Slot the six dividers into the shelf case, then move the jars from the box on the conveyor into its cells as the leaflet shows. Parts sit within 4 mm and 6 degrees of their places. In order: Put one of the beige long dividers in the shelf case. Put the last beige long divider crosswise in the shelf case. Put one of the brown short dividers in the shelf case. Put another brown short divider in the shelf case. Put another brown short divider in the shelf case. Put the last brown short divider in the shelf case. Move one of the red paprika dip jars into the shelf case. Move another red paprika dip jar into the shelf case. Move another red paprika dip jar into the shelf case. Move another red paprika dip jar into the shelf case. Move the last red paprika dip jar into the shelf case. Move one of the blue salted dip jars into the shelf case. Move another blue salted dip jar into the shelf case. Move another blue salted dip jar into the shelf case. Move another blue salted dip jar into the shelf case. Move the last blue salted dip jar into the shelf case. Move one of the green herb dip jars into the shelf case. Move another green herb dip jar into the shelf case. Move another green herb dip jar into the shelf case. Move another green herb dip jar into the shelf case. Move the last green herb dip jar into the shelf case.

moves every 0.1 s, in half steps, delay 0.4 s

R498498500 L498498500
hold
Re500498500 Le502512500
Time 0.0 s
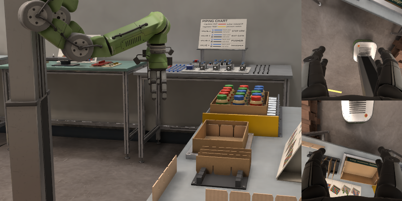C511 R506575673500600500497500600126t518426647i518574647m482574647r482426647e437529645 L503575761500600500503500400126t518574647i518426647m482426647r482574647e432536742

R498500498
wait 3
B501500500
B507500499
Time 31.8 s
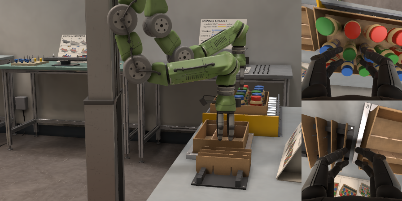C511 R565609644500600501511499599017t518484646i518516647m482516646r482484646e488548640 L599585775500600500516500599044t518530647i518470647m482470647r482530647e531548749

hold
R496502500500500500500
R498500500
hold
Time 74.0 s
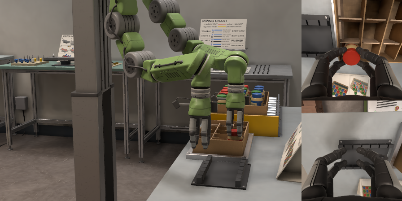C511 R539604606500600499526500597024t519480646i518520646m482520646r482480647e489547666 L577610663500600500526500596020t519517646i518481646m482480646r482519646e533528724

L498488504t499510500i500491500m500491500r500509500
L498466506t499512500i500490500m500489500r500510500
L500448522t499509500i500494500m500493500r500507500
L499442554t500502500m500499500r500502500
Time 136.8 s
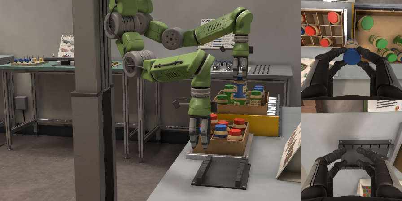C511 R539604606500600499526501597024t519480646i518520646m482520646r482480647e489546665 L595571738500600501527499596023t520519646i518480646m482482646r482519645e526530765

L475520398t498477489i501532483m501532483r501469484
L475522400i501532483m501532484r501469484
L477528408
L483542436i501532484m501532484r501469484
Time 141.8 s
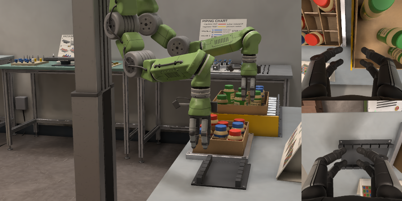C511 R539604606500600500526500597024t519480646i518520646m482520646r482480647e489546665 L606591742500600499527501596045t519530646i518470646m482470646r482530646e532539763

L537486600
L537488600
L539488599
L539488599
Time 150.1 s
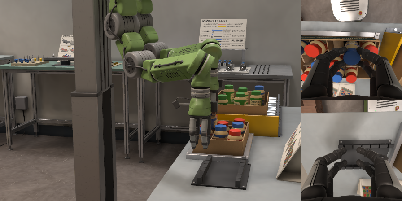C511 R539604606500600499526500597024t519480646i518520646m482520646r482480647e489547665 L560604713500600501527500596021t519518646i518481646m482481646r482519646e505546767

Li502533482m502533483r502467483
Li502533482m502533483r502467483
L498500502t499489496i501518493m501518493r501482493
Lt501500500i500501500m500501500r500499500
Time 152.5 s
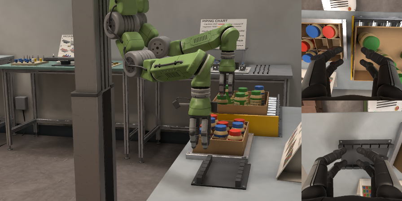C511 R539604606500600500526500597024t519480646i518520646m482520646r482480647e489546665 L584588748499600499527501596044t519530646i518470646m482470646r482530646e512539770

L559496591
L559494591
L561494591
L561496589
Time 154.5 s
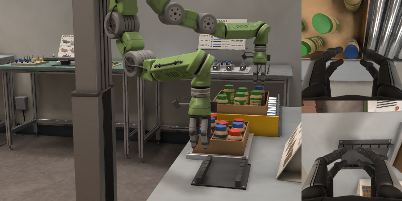C511 R539604606500600499526501597024t519480646i518520646m482520646r482480647e489546665 L635587820500600500527500596044t519530646i518470646m482470646r482530646e562514797

L496496498
hold
hold
hold
L496514498t500496500i500505500m500505500r500495500
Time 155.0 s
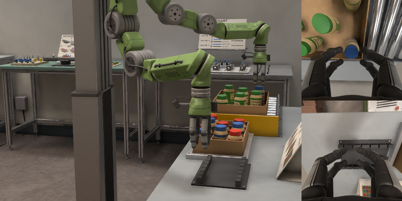C511 R539604606500600499526501597024t519480646i518520646m482520646r482480647e489546665 L635587820500600500527500596044t519530646i518470646m482470646r482530646e562515797

L496530498
L498532498t500496500i500505500r500495500
L500526500t500496500i500505500m500505500r500495500
L496516500t500496500i500505500r500495500
Lt500496500i500505500m500504500r500495500
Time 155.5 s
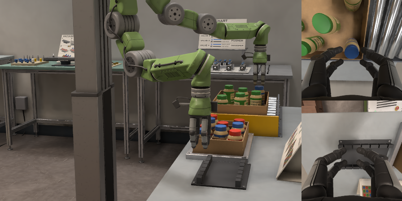C511 R539604606500600499526501597024t519480646i518520646m482520646r482480647e489546665 L635588820500600500527500596042t519529646i518471646m482471646r482529646e562515797

Lt500496500i500505500m500504500r500495500
Lt500496500i500501500m500501500r500501500
Lt500496499i500508498m500508498r500492498
Lt500487495i500521491m500521492r500478491
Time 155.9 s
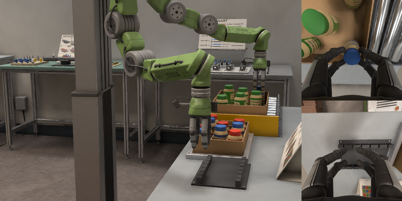C511 R539604606500600499526501597024t519480646i518520646m482520646r482480647e489546665 L635595820500600499527501596032t519524646i518476646m482476646r482524646e563515797

L498486498t500484493i500526488m500526489r500473488
L498464498i500524490m500524490r500475489
L494436492t499484493i500524489m500524489r500474488
L484412478t499483493i500526488m500526488r500472487
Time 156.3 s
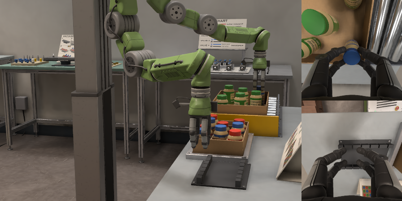C511 R539604606500600499526501597024t519480646i518520646m482520646r482480647e489546665 L635595820500600500527500596026t519521647i518479647m482478647r482522647e563515797

L473406458t499481492i500529486m500529486r500469485e472494476
L461416437t499479490i500532484m500532484r500466483
L453432423
L451448413
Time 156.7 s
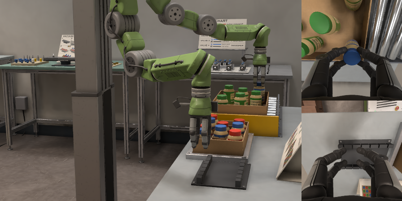C511 R539604606500600499526501597024t519480646i518520646m482520646r482480647e489546665 L635588819500600500527500596022t519519645i518481646m482481646r482520646e561516796

L447464409
L445480407
L443492405
L443500403
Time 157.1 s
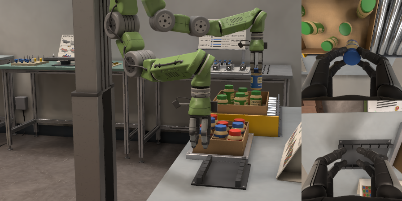C511 R539604606500600499526501597024t519480646i518520646m482520646r482480647e489546665 L628572810501600500527500596021t519518645i518482646m482481646r482520646e552517789

L443504403
L441506403
L441508403
L443512405
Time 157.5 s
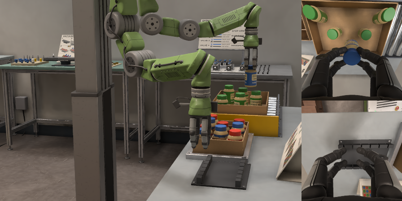C511 R539604606500600499526501597024t519480646i518520646m482520646r482480647e489546665 L616565787501600500527500596021t519518645i518482646m482481646r482520646e540521780

L445518407
L443524407
L445532409e466520482
L445538411
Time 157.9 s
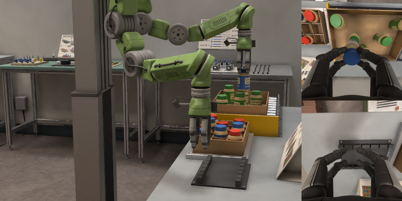C511 R539604606500600499526501597024t519480646i518520646m482520646r482480647e489546665 L603567766501600500527500596021t519518645i518482646m482481646r482519646e529526772

L447546413
L451552419
L457554429
L465552446
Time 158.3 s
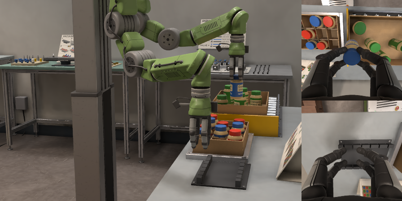C511 R539604606500600499526501597024t519480646i518520646m482520646r482480647e489546665 L592572746500600500527499596021t519518645i518482646m482481646r482519646e520530767

L476542466
L490528486
L496514498
L498504502
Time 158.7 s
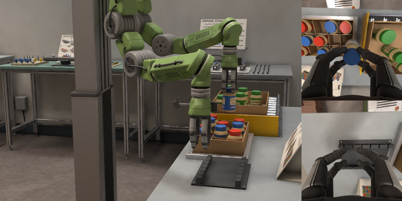C511 R539604606500600499526501597024t519480646i518520646m482520646r482480647e489546665 L581583728500600501527499596021t519518645i518482646m482481646r482519646e515537764

hold
hold
hold
hold
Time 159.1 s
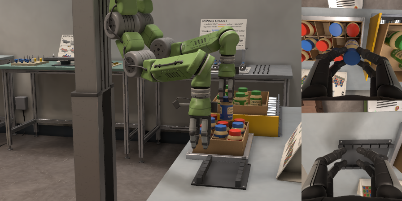C511 R539604606500600499526500597024t519480646i518520646m482520646r482480647e489546665 L578590723500600500527500596021t519518645i518482646m482481646r482519646e514541764

hold
hold
L500498504
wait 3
L496508502
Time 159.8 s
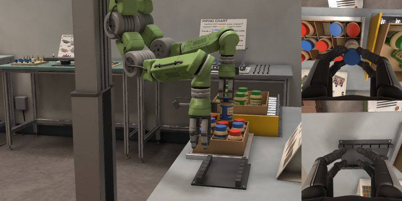C511 R539604606500600499526500597024t519480646i518520646m482520646r482480647e489546665 L578591723500600500527500596021t519518645i518482646m482481646r482519646e514541764

L496518504
L496524504
L498526502
L498528502
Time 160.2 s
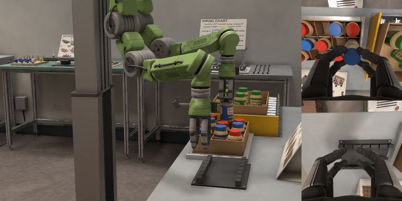C511 R539604606500600499526500597024t519480646i518520646m482520646r482480647e489546665 L579591723500600500527500596021t519518645i518482646m482481646r482519646e514541764

L498530502
L498540502
L498546502
L498544504
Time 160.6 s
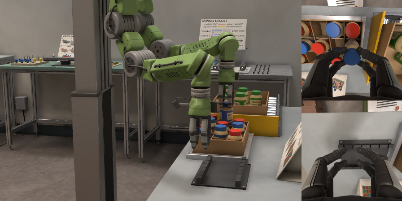C511 R539604606500600499526500597024t519480646i518520646m482520646r482480647e489546665 L578596723500600500527500596021t519518645i518482646m482481646r482519646e513543764

L498536502
L498520502
hold
hold
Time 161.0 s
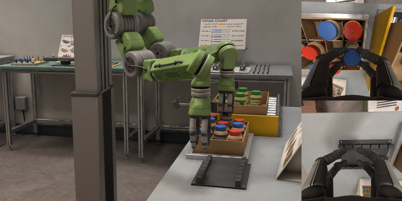C511 R539604606500600499526500597024t519480646i518520646m482520646r482480647e489546665 L578605723500600500527500596021t519518645i518482646m482481646r482519646e513545764

hold
L498500502t499489496i500517493m500517493r500482493
Lt500501500i500501500m500501500r500499500
Li500499500m500499500r500501500
Lt500501500i500499500m500499500r500501500
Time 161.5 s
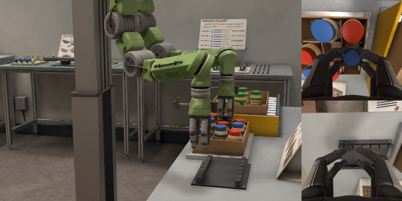C511 R539604606500600499526500597024t519480646i518520646m482520646r482480647e489546665 L578610724500600500527500596021t519518645i518482646m482481646r482519646e513546765

Lt500501500i500499500m500499500r500501500
L500498502t500502500i500498500m500498500r500502500
L498480502t499509500i500491500m500491500r500508500
L498456508t499510500i500489500m500490500r500509500
L498434530t499507501i500492500m500493500r500506500
L499424552t500502501i500497500m500498500r500502500
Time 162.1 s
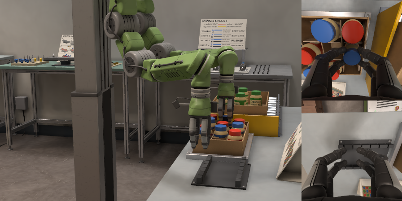C511 R539604606500600499526500597024t519480646i518520646m482520646r482480647e489546665 L578610724500600500527500596026t519521646i518479646m482479646r482522646e513546765

L501430574
L501440592t500499500i500501500
L501450600
L503460600
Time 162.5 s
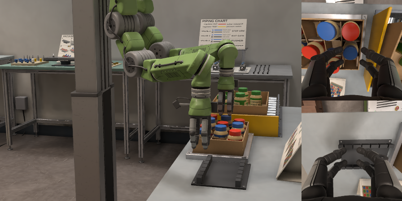C511 R539604606500600500526500597024t519480646i518520646m482520646r482480647e489546665 L578602726500600499527500596045t518530646i518470646m482470646r482530646e512545766

L503476590
L501492574e490484510
L499504544
L498510520
